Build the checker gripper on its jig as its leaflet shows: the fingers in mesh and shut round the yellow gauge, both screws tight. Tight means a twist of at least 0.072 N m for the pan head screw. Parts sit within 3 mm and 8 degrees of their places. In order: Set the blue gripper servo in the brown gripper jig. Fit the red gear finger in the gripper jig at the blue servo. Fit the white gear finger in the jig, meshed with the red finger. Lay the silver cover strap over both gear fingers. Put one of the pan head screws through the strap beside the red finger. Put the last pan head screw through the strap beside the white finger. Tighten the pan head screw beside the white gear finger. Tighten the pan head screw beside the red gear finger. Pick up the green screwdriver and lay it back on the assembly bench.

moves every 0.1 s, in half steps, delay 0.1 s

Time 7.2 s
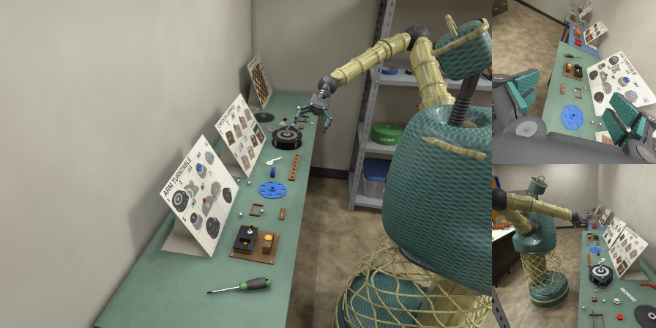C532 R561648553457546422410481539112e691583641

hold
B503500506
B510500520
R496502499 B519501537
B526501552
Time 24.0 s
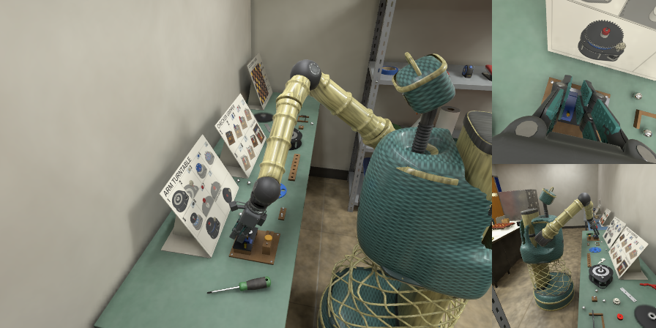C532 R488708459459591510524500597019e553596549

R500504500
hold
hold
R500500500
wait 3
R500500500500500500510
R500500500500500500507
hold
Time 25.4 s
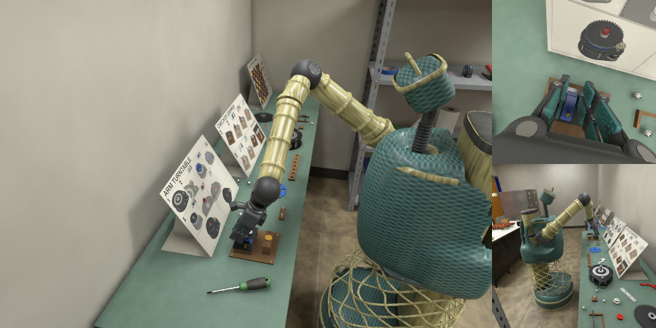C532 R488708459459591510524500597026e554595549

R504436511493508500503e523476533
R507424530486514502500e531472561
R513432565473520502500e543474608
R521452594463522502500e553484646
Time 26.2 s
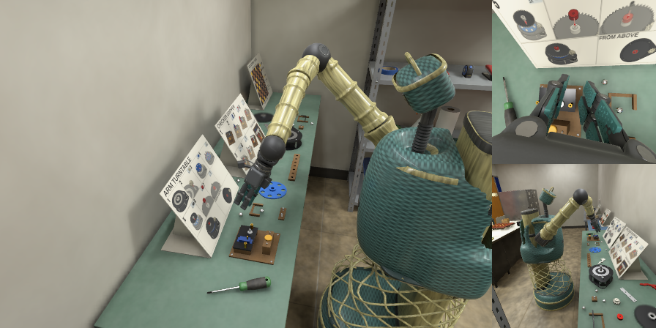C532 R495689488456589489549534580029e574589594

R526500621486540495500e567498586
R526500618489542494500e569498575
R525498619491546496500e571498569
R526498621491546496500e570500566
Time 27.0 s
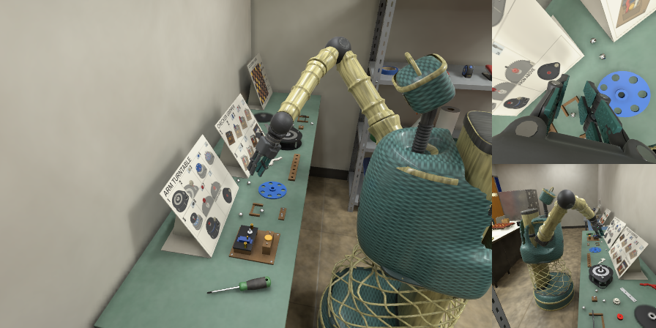C532 R506689540456590499586543526029e606591627

R524498617488550499500e574514551
R524500617490550500500e575518550
R526498618490552500500e573520546
R526498618490552500500e573522543
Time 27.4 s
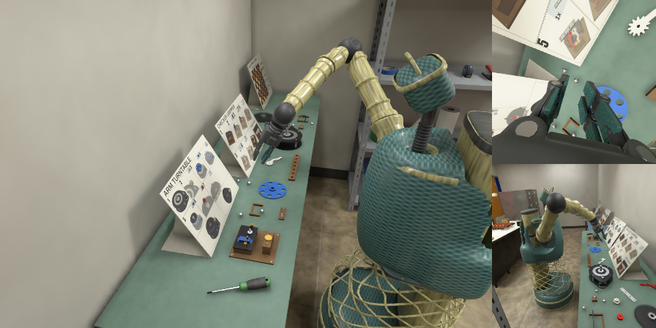C532 R511689562457590505590544493029e618594636

R523498618490552503500e573524540
R524498617490552503500e571528539
R524498617490552503500e568532536
R524498617489552504500e567534534
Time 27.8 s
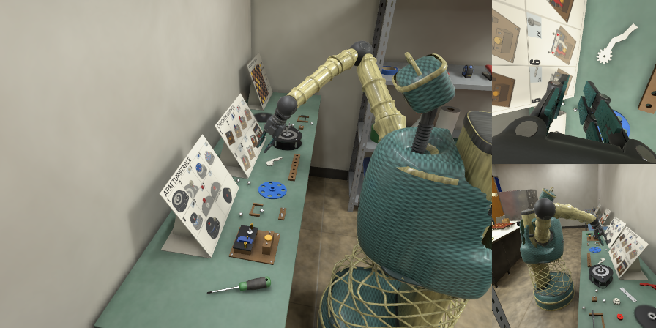C532 R518688590459590513577542452029e639603648

R523498618491552506500e565536530
R525498619491552506500e562538527
R523498618490552507500e561540526
R523496618491552508500e555540524
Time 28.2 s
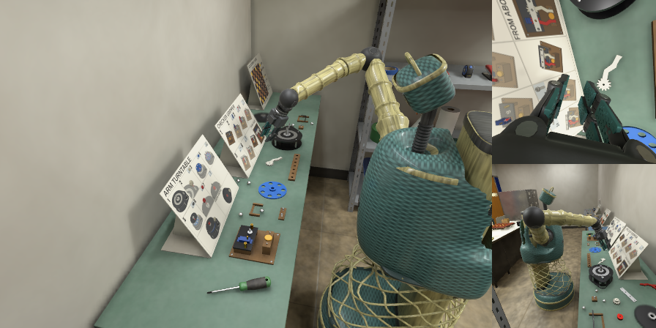C532 R523689615461590520551539424029e653613655

R523498618491552508500e551542522
R522498620491552508500e547546521
R519498620493550510500e540578533
R518498622493548510500e537604541
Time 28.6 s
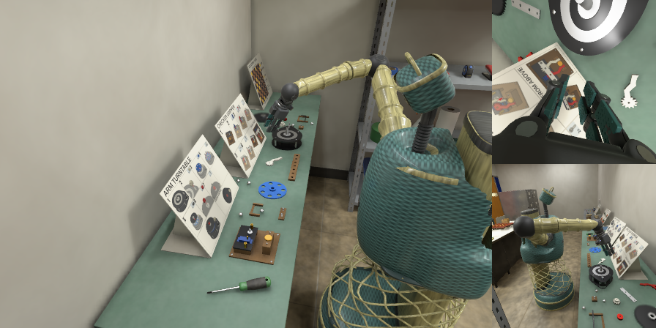C532 R528688640464589526517534407029e664626661

R521502624493548510500e533588530
R518502625494548511500e528556516
R511498621495546514500
R500502618495544514500
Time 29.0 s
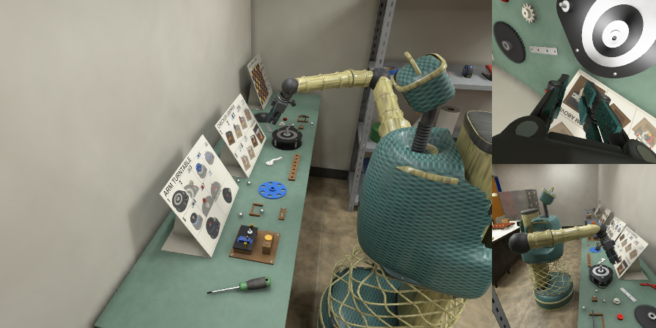C532 R532689667467589532481527406029e671641666

R480508618493544512500
R459512610488540509500
R437514586474536498500e407450490
R427514560462532487500e372444483
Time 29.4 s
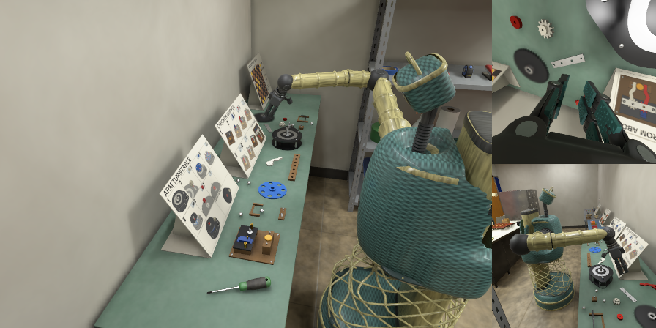C532 R527692691471590533452516414029e660636665

R426514534459526479500e356452478
R431512518458522476500e351470475
R436512512461518473500e348494472
R438514508463518472500
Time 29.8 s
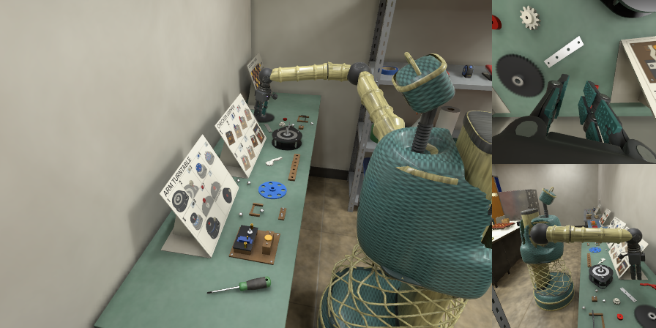C532 R512695698491599506437499423029e628629660

R440520507465518473500
R435520496471518475500
R429522484478518476500
R438530473486514482500
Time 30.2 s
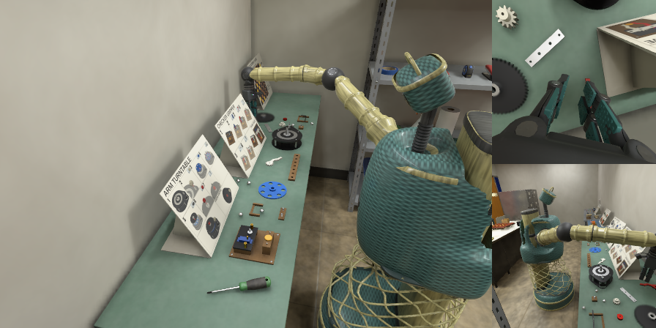C532 R501699699507598483428494431029e603634653

R453536469494508491500
R473530477500504497500
R486522485
R495516494
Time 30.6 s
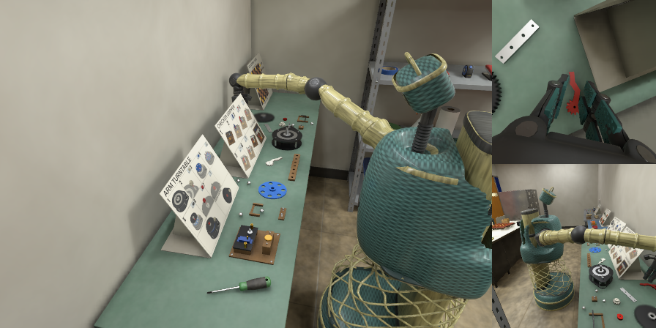C532 R490707693515596475422496437029e584643645

hold
hold
hold
hold
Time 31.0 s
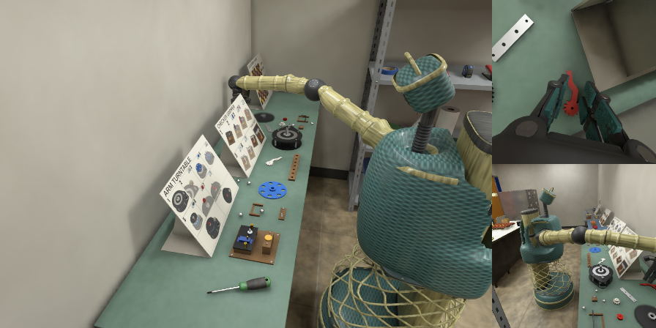C532 R489708693514596476422496437029e584644645

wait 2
R500498497
R501498498
hold
R501498498
hold
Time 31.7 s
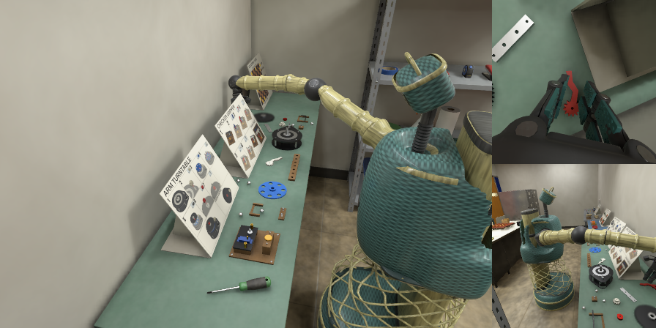C532 R489708693514596476422496437029e584644646

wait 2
R498504496
R496514492
R493526490
R493532490
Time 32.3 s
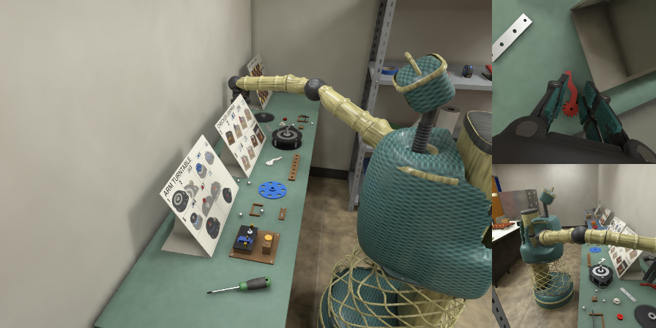C532 R489710692514596476422496437029e584644646

R493532492
R496526495499500502490
R500518497
R501512498
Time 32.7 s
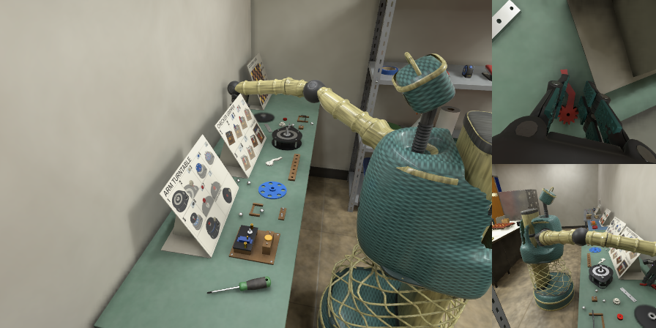C532 R488717691514596475422495437019e583647646

hold
R500502497
R498502499500500500481
hold
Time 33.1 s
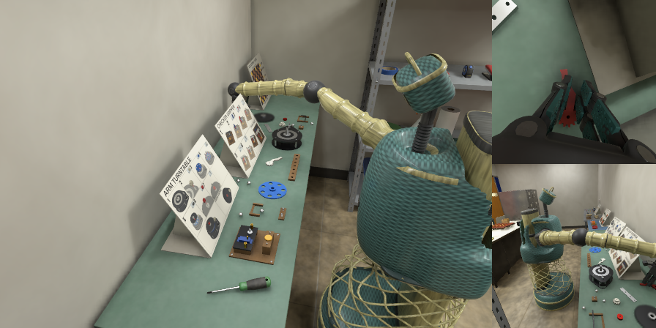C532 R488718691514596475422495437016e583647646

hold
R501502498
hold
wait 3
R501484498
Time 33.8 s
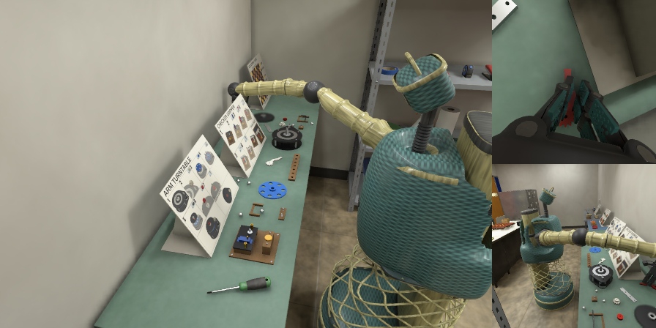C532 R488718691514596475422495437012e583647646

R502464501
R512436511
R525422524503500500500
R554426541506500505500
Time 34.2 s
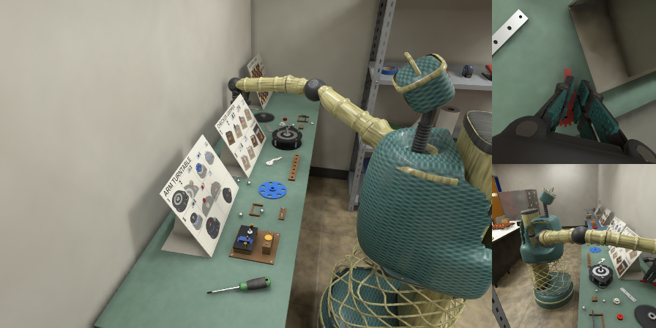C532 R489709693514596476422495437012e584644645

R576442548513500510500e606448545
R579456535521500516500e642456558
R566468510527498521500e655472557
R555472494529498525500e655490550
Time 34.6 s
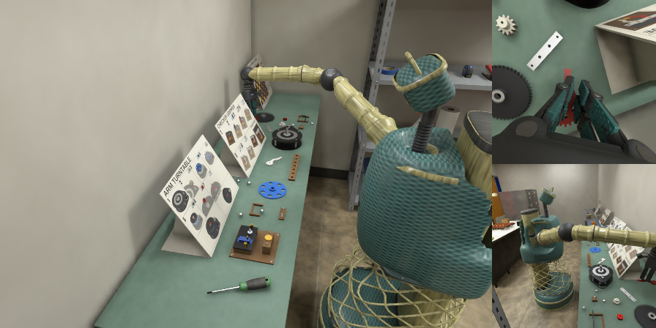C532 R504698701505599487423496437012e605634654

R556470490534498528500e654498542
R558472489538498529500e653506533
R560472480540498530500e651518527
R562470462540498530500e644536522
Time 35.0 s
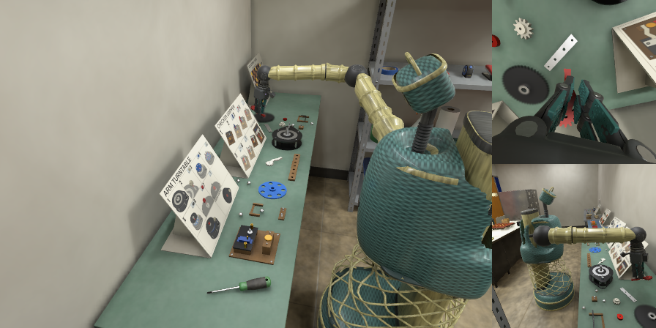C532 R516692699485598515424498435012e638633663

R564470443538498526500e631550516
R550472415524496518500e591544509
R534478390510496507500e549520502
R510486377500494500500e511496498
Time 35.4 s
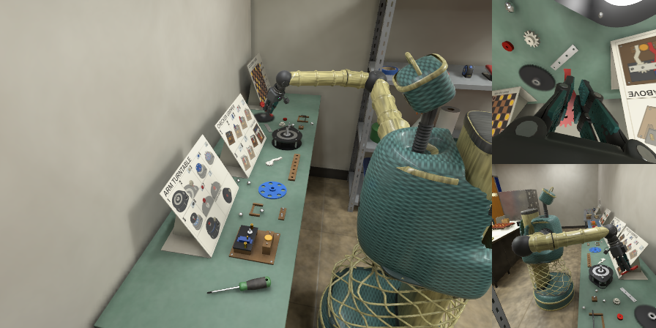C532 R529686681467587535426499432012e668643666

R494492372494494498500
R485496371491494498500
R484498372493492500500
R484500372493492500500e463462489
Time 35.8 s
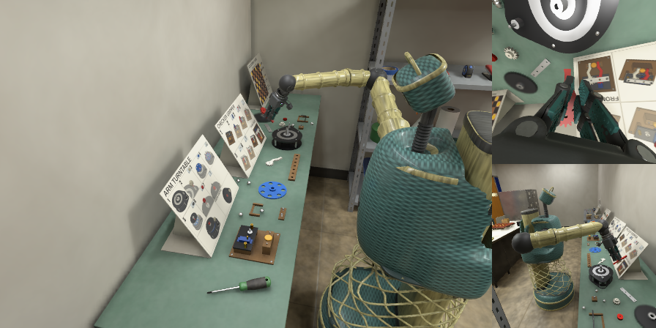C532 R527684657465588532429497430012e665638665

R483502374491492498500e458460489
R481502373490492500500e454456485
R484502372492492501500e451454482
R484502372492492501500e447454480
